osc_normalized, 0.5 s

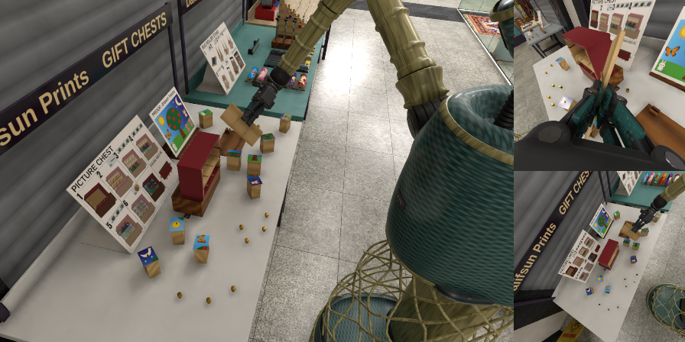R 627 -527 228, 56 64 -52, 43 -77 -48, 4. Base. Camera 621 647 987, -3 -75 -66, -100 0 5

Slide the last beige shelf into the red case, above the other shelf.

[-0.092, 0.337, 0.004, 0.371, -0.052, -0.379, 1.00, 0.000, 0.000, 0.000]
